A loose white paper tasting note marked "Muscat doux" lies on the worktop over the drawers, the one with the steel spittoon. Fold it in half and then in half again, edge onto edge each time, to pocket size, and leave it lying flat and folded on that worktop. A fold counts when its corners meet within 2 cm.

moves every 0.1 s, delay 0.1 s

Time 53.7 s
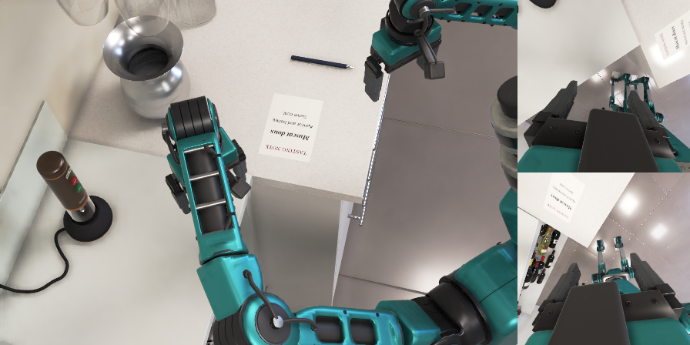C562 R544745429500600500585500552094e609723439 L466757385500600500585500552094e487717315

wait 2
R500501500e501498502 L500501500e499497499
Re502496505 Le498494498
Re503494506 Le496492497
Re503493507 Le496491497
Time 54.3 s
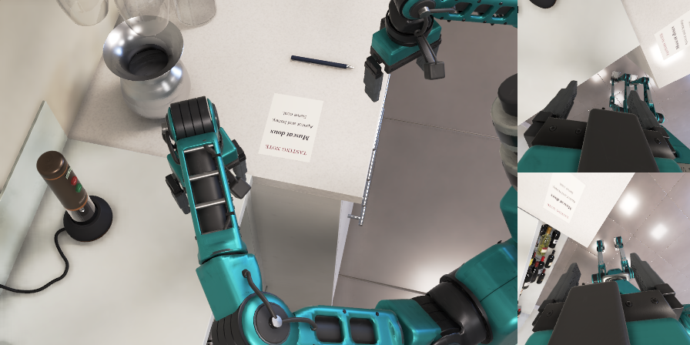C562 R544746429500600500585500552094e609722441 L466757385500600500585500552094e486714315

Re503491507 Le496489497
Re503491507 Le496488497
Re503491507 Le496488498
R500500500e503491506 Le496488498
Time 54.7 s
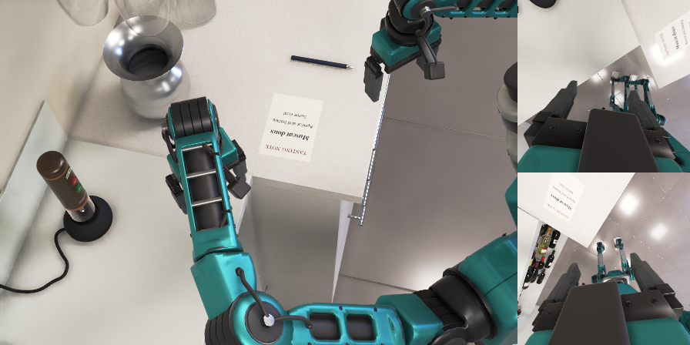C562 R544746429500600500585500552094e610718444 L466757385500600500585500552094e485709314

Re502492505 L500500500e497490498
Re502494504 Le497492499
R500499500 L500499500
R500499500e501497501 Le499497500
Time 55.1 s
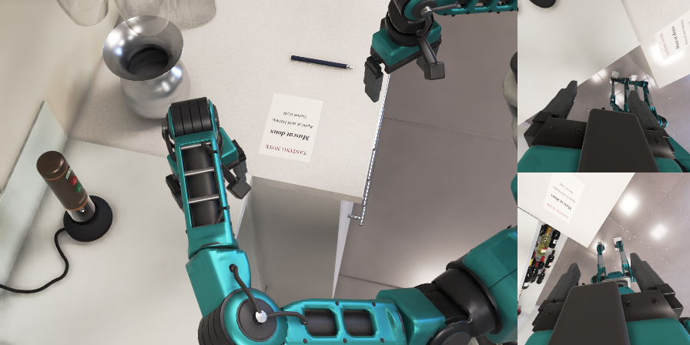C562 R544746429500600500585500552094e611715446 L466757385500600500585500552094e483706313

hold
hold
hold
hold
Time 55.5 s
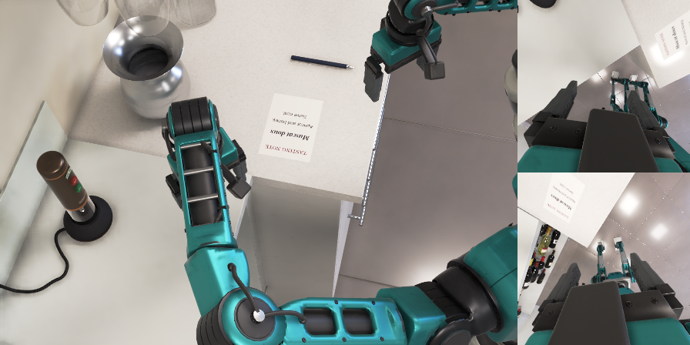C562 R544746429500600500585500552094e611714446 L466757385500600500585500552094e483705313

hold
R501500499499500500500
R502502497498501499500
R503505494496501498500
R504508491493502498500
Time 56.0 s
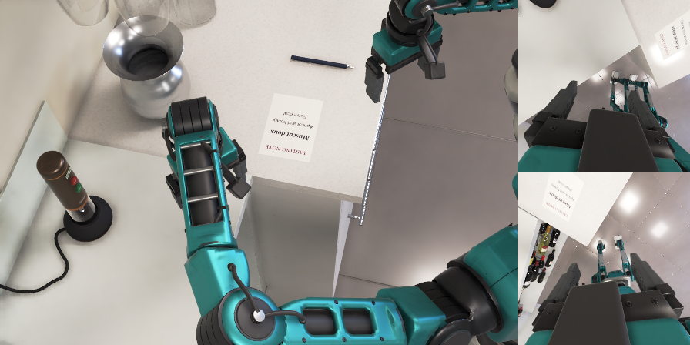C562 R545746427501600497586500551094e611715446 L466757385500600500585500552094e483705313

R506509488491503497500e504505504
R509510485489504496500e505504504
R511510481487505495500e505507505
R512511478484505493500e505510506
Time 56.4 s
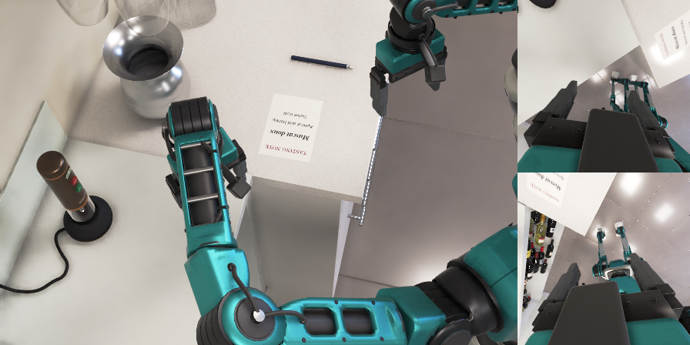C562 R549751421507598480589503546094e613718448 L466757385500600500585500552094e483705313

R514510475482506491500e505511506
R516508473480507490500e506512507
R518506472479508488500e507514507
R520502470478509486500e508515507
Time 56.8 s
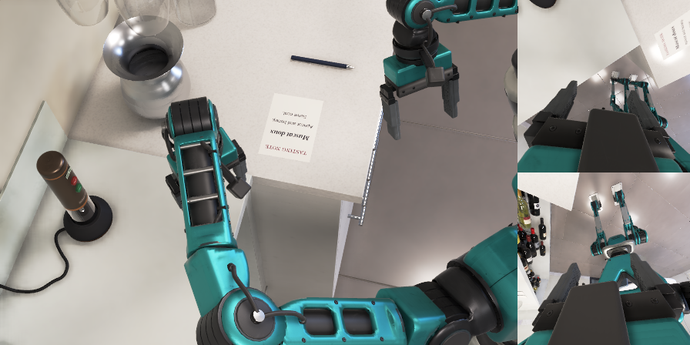C562 R556755409519586452593499536094e615723451 L466757385500600500585500552094e483705313

R521497470476509483500e509517508
R521492470474510480500e509517508
R520487472474510478500e510518507
R519482475473509476500e511520506
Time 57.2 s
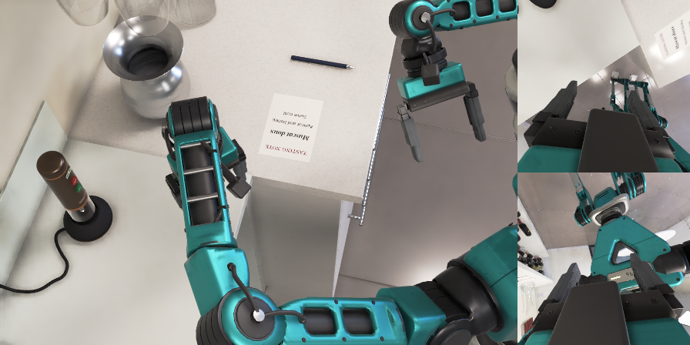C562 R566752396531555422595481525094e620731455 L466757385500600500585500552094e483705313

R517476479472508473500e512521506
R515471485471508470500e513521506
R511468492470506468500e513521505
R507467500470504466500e513521504
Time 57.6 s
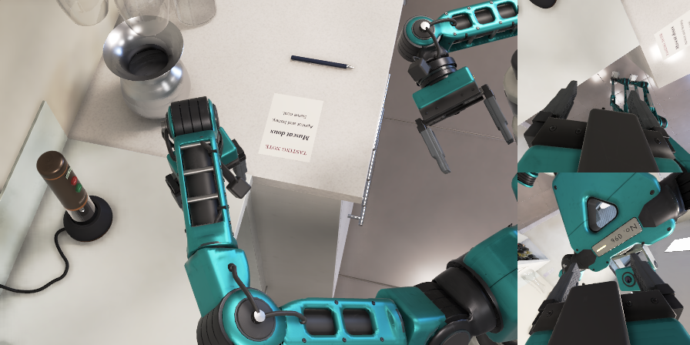C562 R573739389535502406581449529094e625740458 L466757385500600500585500552094e483706313

R502466508469502465500e515521504
R497467516468500464500e515522502
R492472524467497464500e516522501 Le500499500
R488478531466495464500e517521501
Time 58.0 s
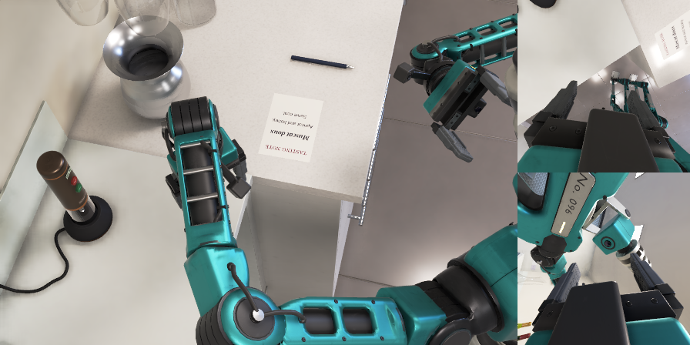C562 R572725396519445419546432557094e632749459 L466757385500600500585500552094e483704313

R484486538466493464500e518522500
R481493544465491466500e517519499
R480504547463490468500e517518498
R479515548462489469500e518518497
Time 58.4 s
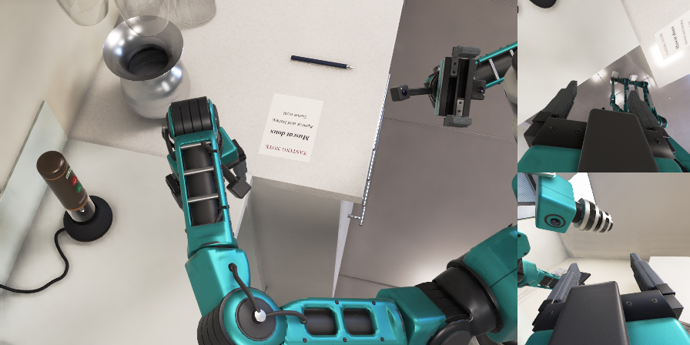C562 R563722414486410458503457590094e639757459 L466757385500600500585500552094e483705313

R479524547462489472500e517517496
R481534545462489475500e516516495
R484542542461489477500e517514495
R487548537461489479500e517513495
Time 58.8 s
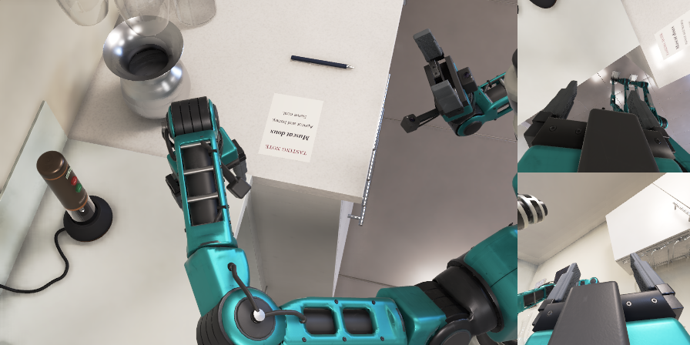C562 R554736434450413504479517596094e647764457 L466757385500600500585500552094e483705313

R491552532462490482500e516512495
R495555526464492484500e515511495
R497557520465494486500e514509495
R501555514467495488500e512508495
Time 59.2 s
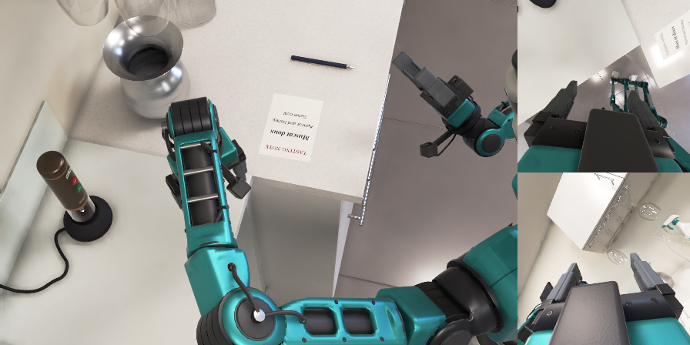C562 R550761446427442537480570569094e653769455 L466757385500600500585500552094e483705313

R504553509469496489500e512507495
R505550505471497490500e512507495
R506545501474498492500e510505496
R508541499477499494500e508504496
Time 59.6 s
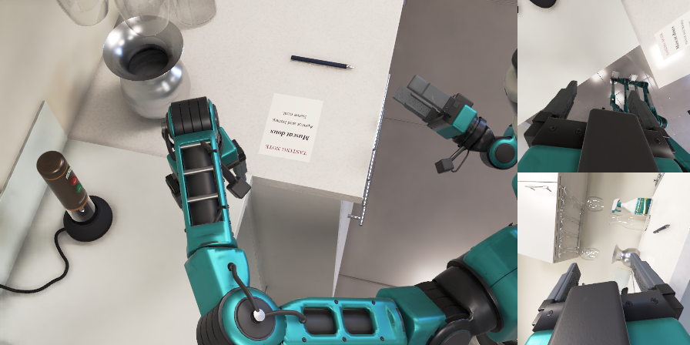C562 R553785448418478552492596527094e658772453 L466757385500600500585500552094e483705313

R508535497480499495500e507503497
R507529496484499495500
R506523496487500496500
R505516497491500497500
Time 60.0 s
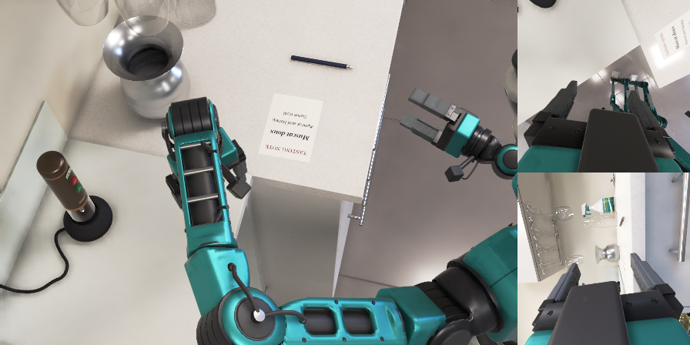C562 R556797446416497555499600504094e661774452 L466757385500600500585500552094e483705313

R503509498494500498500
R501504499
R500501500
hold
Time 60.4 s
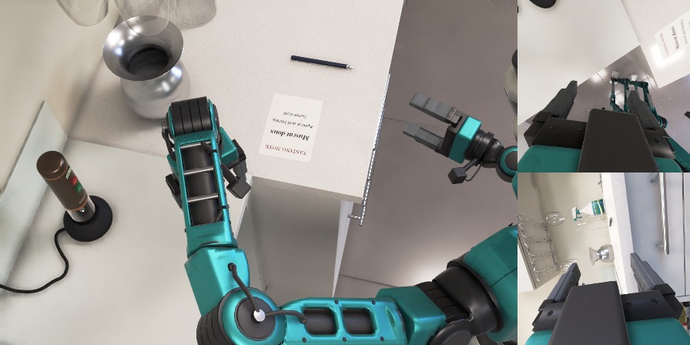C562 R557799446416500555500600500094e662774452 L466757385500600500585500552094e483705313

hold
L506510510500506500492
L512519521500512500483
L514522525500515500500
L514521524500515500481
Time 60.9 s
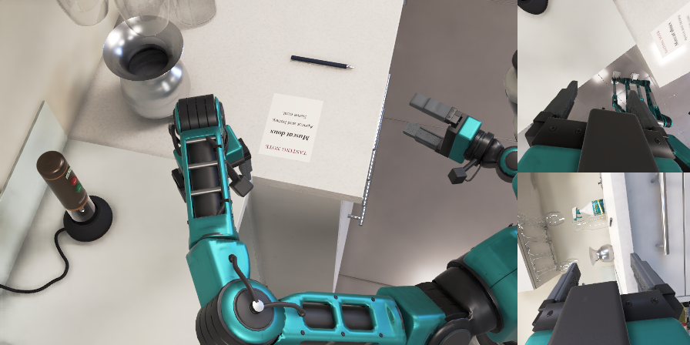C562 R557799446416500555500600500094e662774452 L469763391500600500591500541083e483705320

L514521522500514500500
L514521523500514500490
L514521524501515500500
L514521523501514500492
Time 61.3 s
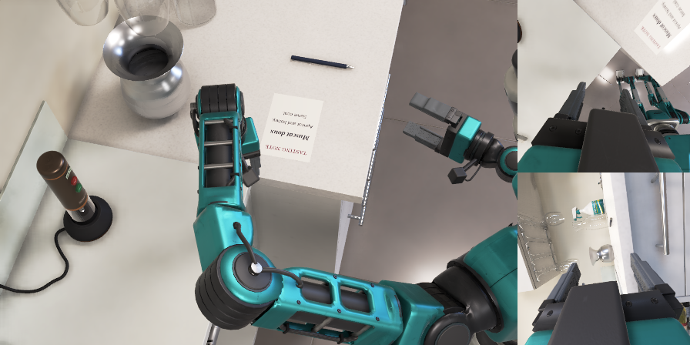C562 R556799446416500555500600500094e662774452 L475772401500600499598500520060e482705330

L513522522500514500500
L513522523500514500491
L514521524501514500500
L515519524501514500491
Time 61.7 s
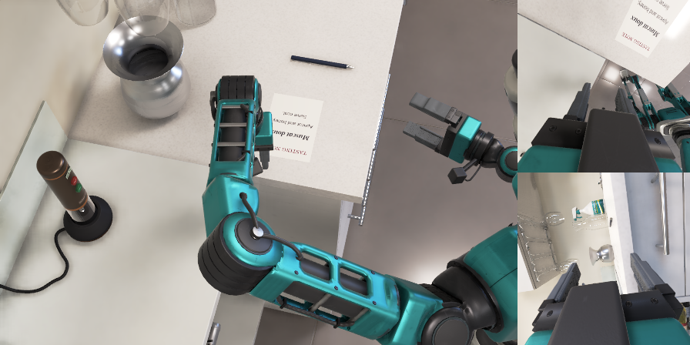C562 R556799446416500555500600500094e662774452 L481783413500600500600500496043e483708342

L515520524500515500500
L513521524500514500500
L509519517500508500500
L505517509
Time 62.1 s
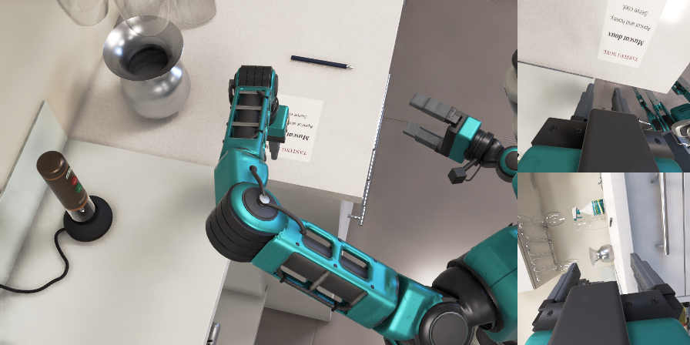C562 R556799446416500555500600500094e662774452 L486791422500600499597500478034e484712354

L502517505e497512506
L502517505e496515505
L502517506e496515505
L503515506e497514505
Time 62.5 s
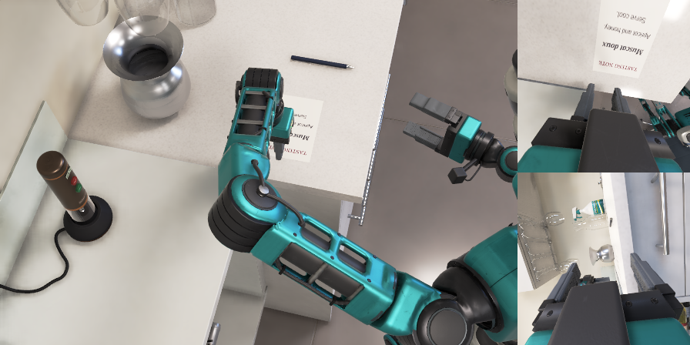C562 R556799446416500555500600500094e662774452 L487798425500600499597500477034e483718357

L502509503
hold
L500500500
hold
L499499498
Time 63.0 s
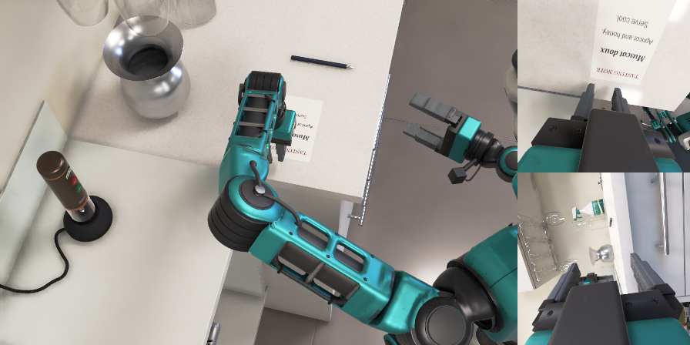C562 R557799446416500555500600500094e662774452 L488801426500600500597500477034e483720358

L495494486
L491489473
L489487467
L489488468
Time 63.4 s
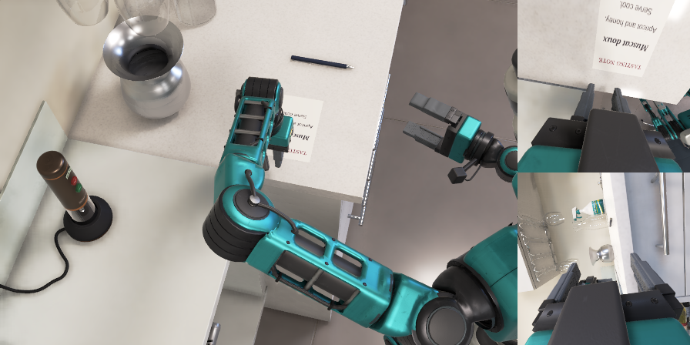C562 R556799446416500555500600500094e662774452 L486798418500600500597500477034e480717347

L489488469
L489488468
L489488468
L488489468
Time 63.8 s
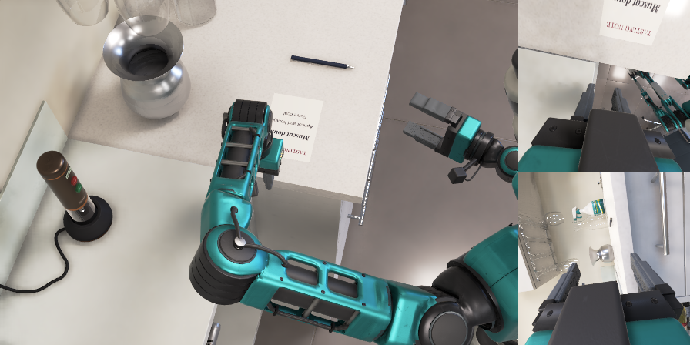C562 R556799446416500555500600500094e662774452 L481793404500600500597500477034e477716332

L488488468
L489487468
L489487468
L489487469
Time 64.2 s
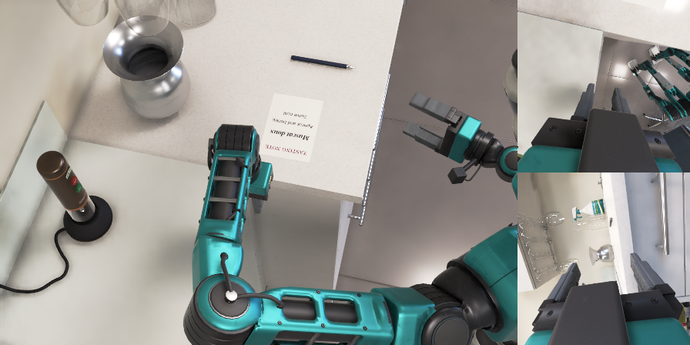C562 R556799446416500555500600500094e662774452 L477787390500600500597500477034e476719315

L488487469
L488487469
L488487469500499500500
L489489471
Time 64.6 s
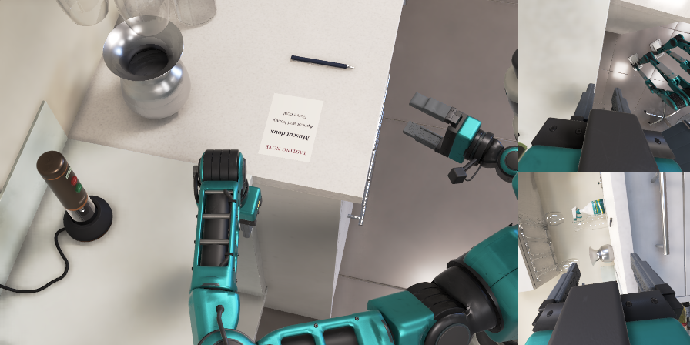C562 R556799446416500555500600500094e662774452 L472781374500600501597500478034e477728300

L493494482499500500500
L498498494
hold
hold
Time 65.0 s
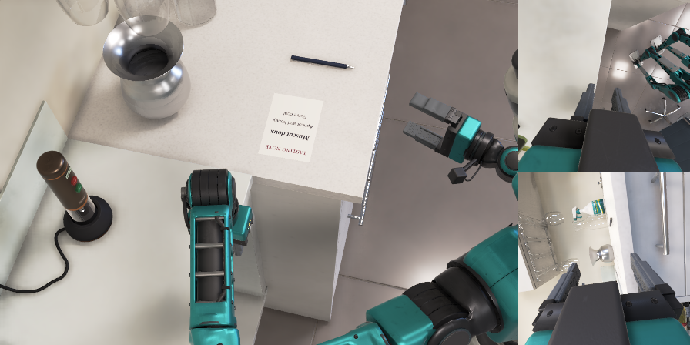C562 R557799446416500555500600500094e662774452 L471779369500600500597500478034e478732296

hold
L499500500
L499500499500499500500
L498500498500498499500
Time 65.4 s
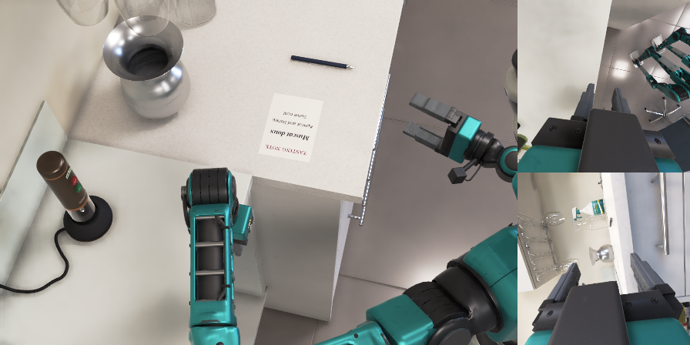C562 R557799446416500555500600500094e662774452 L470779369500600500598500478034e478732296

L497501497501498499500
L497502496501497499500
L496502495501496499500
L496502495501496499500e502504495
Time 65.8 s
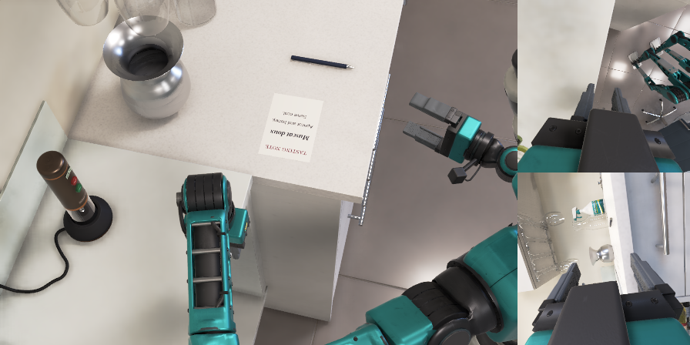C562 R557799446416500555500600500094e662774452 L469780367502600501598499483034e478735294

L496503494501496499500e502503494
L496504494501496498500
L496506495501495497500
L497507496501495497500
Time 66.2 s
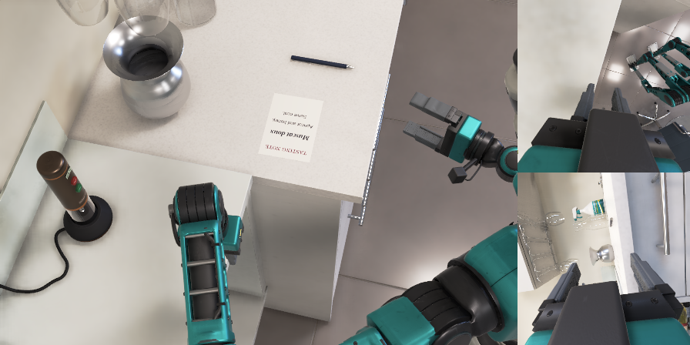C562 R557799446416500555500600500094e662774451 L467782365505600504599496489034e479738292

L498506497501495497500
L499507498502495497500
L500509500502496496500
L502510503502497496500e500507499
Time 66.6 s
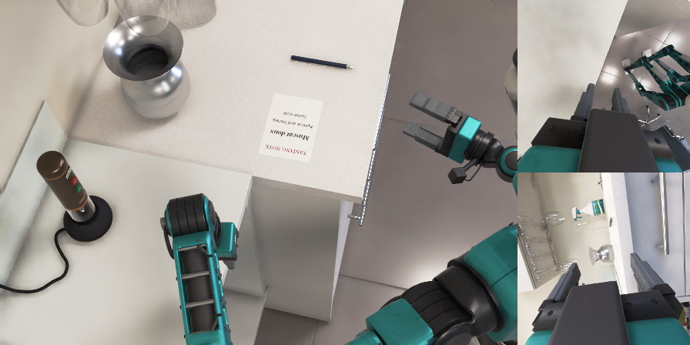C562 R556799446416500555500600500094e662774451 L467785364510599507599490497034e480743290

L503510506502498496500e500501501
Re500500500 L504509508502498496500e498521506
L506508510502499496500e497528510
L510509517502500495500e495531516
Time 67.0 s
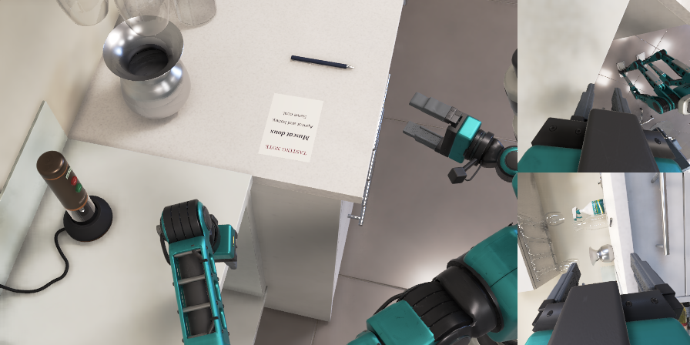C562 R557799446416500555500600500094e662774452 L467788365514599510599486500034e480747290

L513511523502502495500e493526522
L514509526501503496500e493520523
L513505524501504497500e493512523
L511502521501504499500e494506520
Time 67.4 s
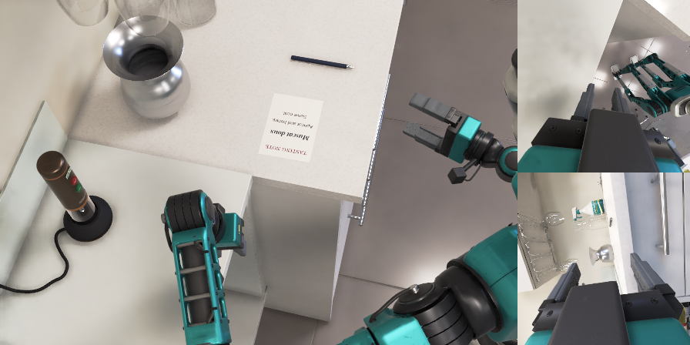C562 R556799446416500555500600500094e662774452 L472792375520597511598480495034e477756299

Re499498501 L510501520500504500500e495504520
L510499520500504500500e495501521
L510498519499504501500e495498520
L509496518499504503500e496496521
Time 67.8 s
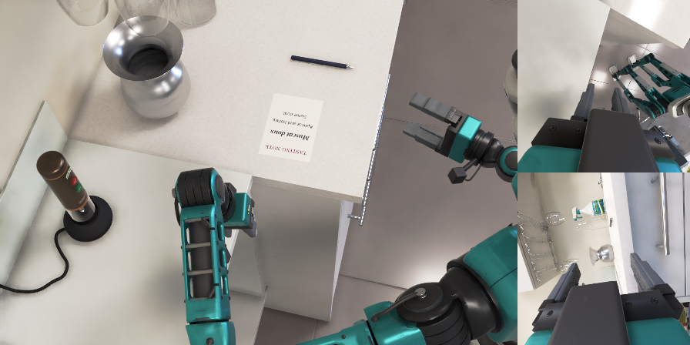C562 R556799446416500555500600500094e662774452 L476792384520597509598480490034e474757308

L508495518499504503500e496494520
L507495516499504503500e496491519
L506494515499504504500e497491518
L505492513499504505500e498489517
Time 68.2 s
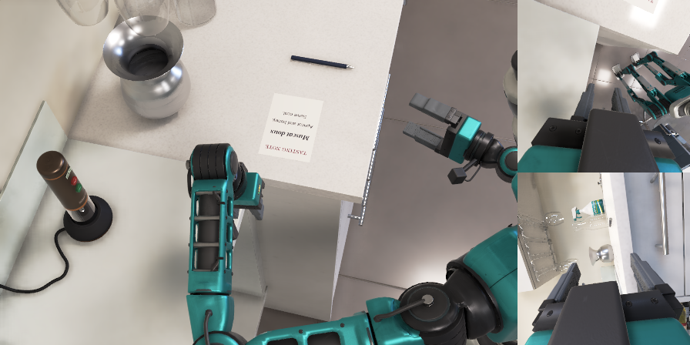C562 R556799446416500555500600500094e662774452 L479789391516599506598486484034e472753317

L504493511499503505500e498488514
L502493510498503505500e499488515
L501492509498502505500e499489513
L501493508499502505500e499488510
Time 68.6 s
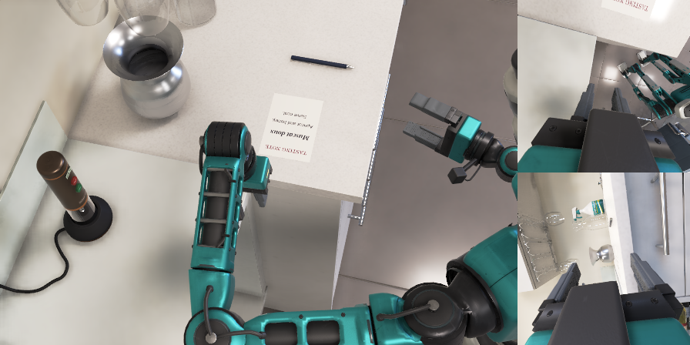C562 R556799446416500555500600500094e662774452 L480786396508600502598493480034e471748323

L500494506499502505500e500491508
L499493505499501504500e500491507
L500495503499500503500e500493505
Re500499501 L500497502499500502500e500494503
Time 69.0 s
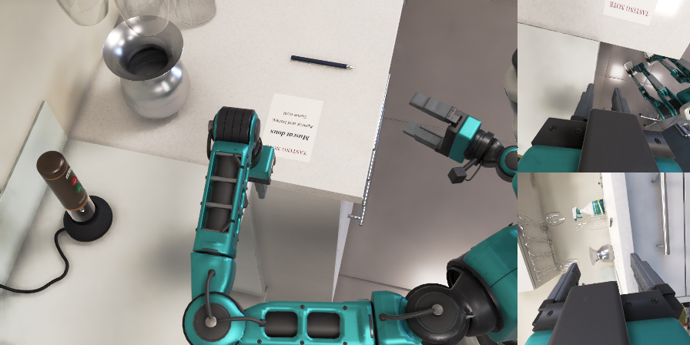C562 R557799446416500555500600500094e662773452 L480783398502600500598498478034e471744326

L499498502500501502500
hold
hold
hold
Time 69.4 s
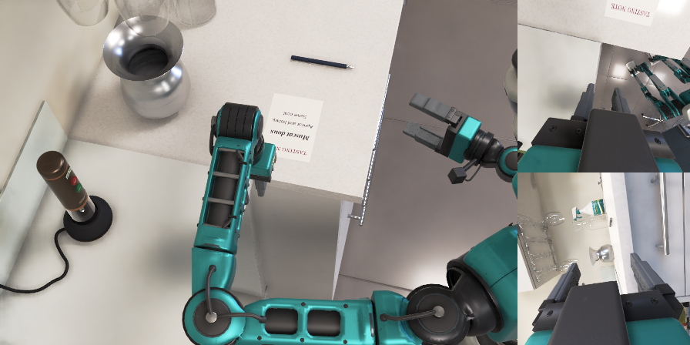C562 R557799446416500555500600500094e662774452 L480782398500600500597500478034e471743327

L504507510
L507514519
L508517522
L509516522
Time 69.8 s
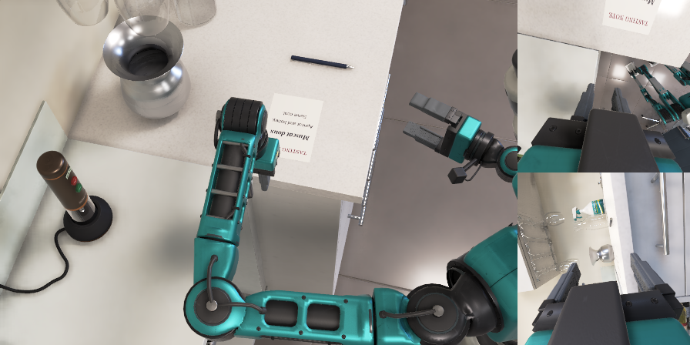C562 R556799446416500555500600500094e662774452 L482787405500600500597500478034e472745333

L509515522
L508516522
L508516522
L509517522
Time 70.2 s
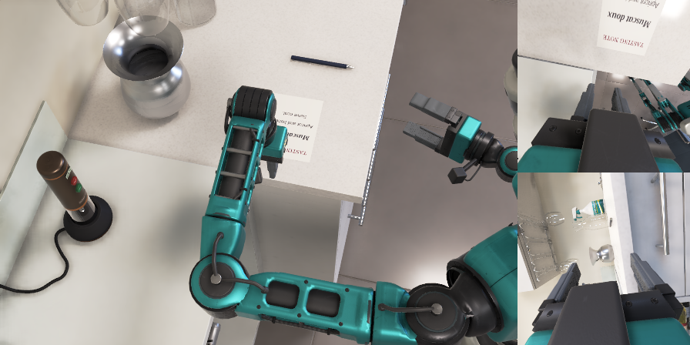C562 R556799446416500555500600500094e662774452 L485794415500600500597500478034e473747343

L509516522
L508516522
L506514517
L504512511
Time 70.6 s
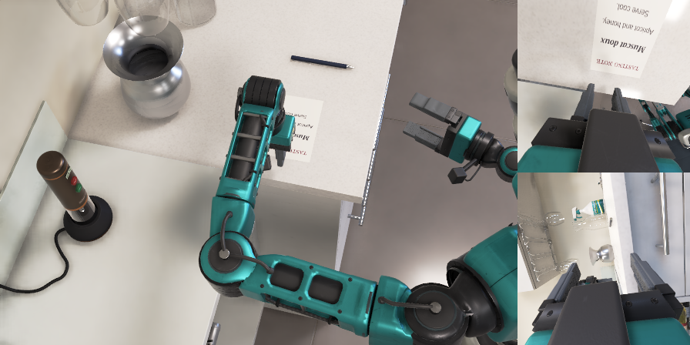C562 R557799446416500555500600500094e662774452 L488801424500600500597500478034e476750352

L503512508e503502507
L503513507e503502507
L501509505
L500506501
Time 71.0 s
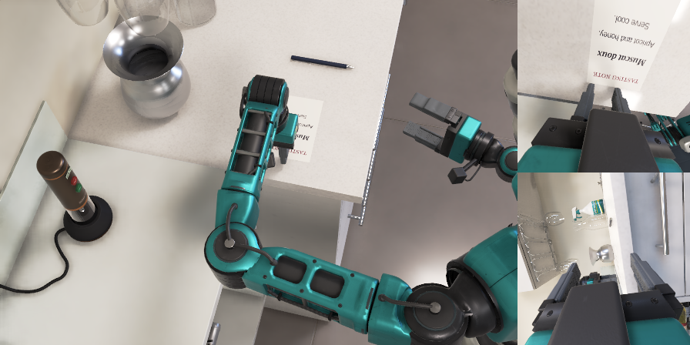C562 R556799446416500555500600500094e662774452 L489806427500600500597500478034e477752354

L500505499
L501504499
L501502500
hold
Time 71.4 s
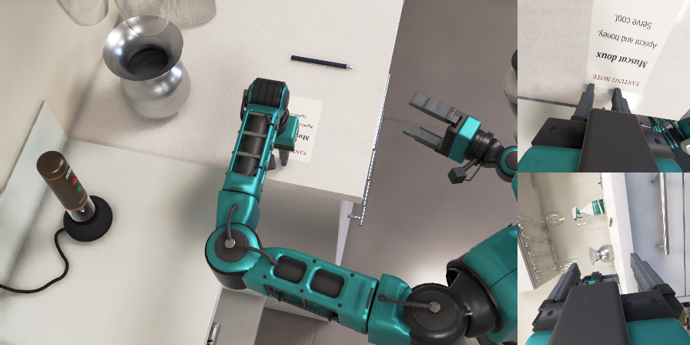C562 R557799446416500555500600500094e662774452 L489808427500600500597500478034e477752354

hold
L500502500
L500503500
L500503500
L500503500
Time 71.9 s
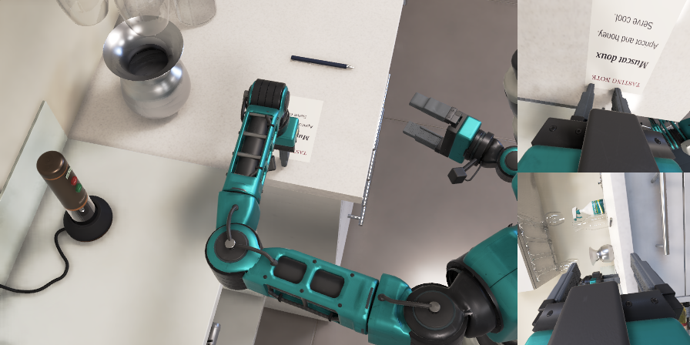C562 R557799446416500555500600500094e662774452 L489809427500600501597500478034e477753354

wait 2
L504503501499501500500
L508502501499503500500
L510502501500504500500
L510502501500503500500
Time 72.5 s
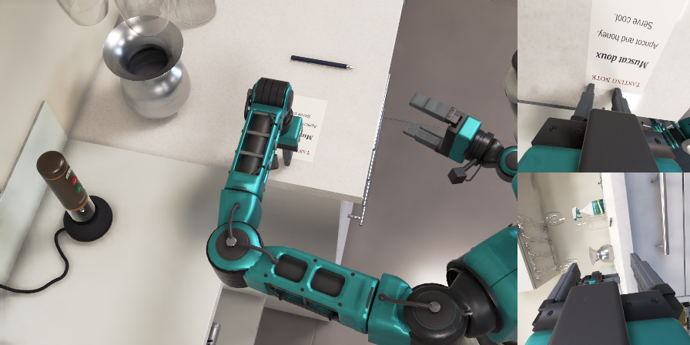C562 R557799446416500555500600500094e662774452 L493809428500600501596500474034e478753355

L509502501500503500500
L509502501499504500500
L510502502499504500500
L509502502500503500500
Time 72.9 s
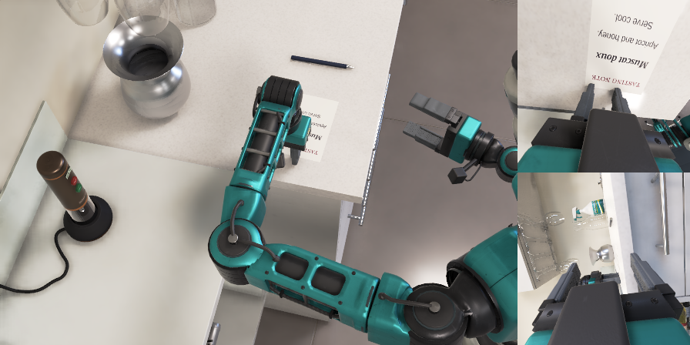C562 R557799446416500555500600500094e662774452 L496809429500600500595500469034e479753357

L506502501
hold
hold
hold
R500502501500500500494 L504502501499502500500
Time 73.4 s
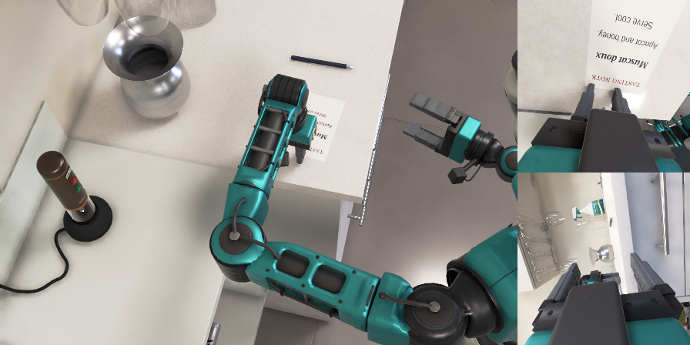C562 R557799446416500555500600500094e662774452 L498809429500600500595500468034e479753358

R500504502500500500488 L508502502499503500500
R500505502 L510502502500503500500
R500505502500500500486 L510502501500504500500
R500505502 L510502501500504500500
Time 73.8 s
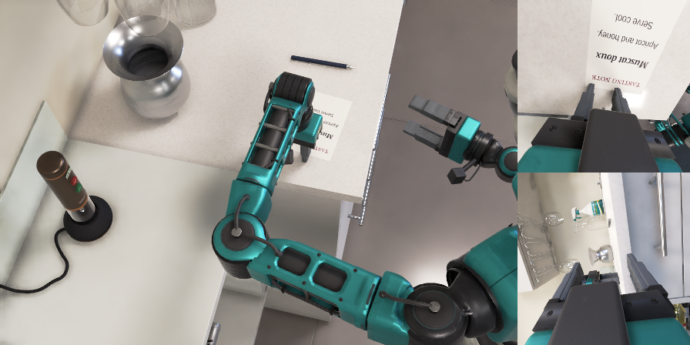C562 R557801447416500555500600500077e662774452 L501809430500600500593500463034e480754359

R500505502500501500494 L510502501500503500500
R500505502 L509502501500503500500
R500504503500500500494 L509503501499504500500
R501504503 L510503502499504500500
